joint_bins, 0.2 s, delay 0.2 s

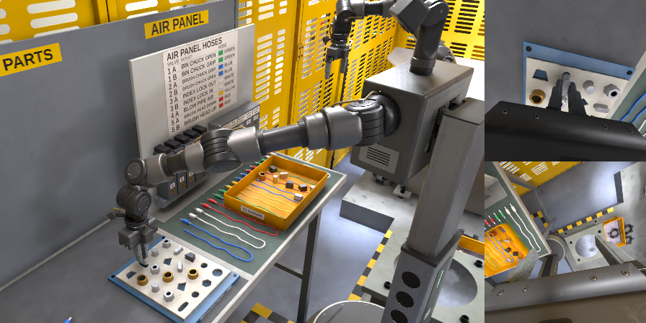R joints 129 36 -133 86 -75 32 132, 564 -386 366, 0 0 -100, 0 -100 0, 110. L joints 77 52 -128 27 -56 37 -90, 473 724 58, 0 0 -100, 18 -98 0, 12. Torso joints 855. Base. Camera -390 1188 936, 60 -62 -50, -71 -70 2

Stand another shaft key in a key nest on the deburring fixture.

128 128 128 128 128 128 128 255 123 125 125 122 134 134 131 0 128 128 128 128
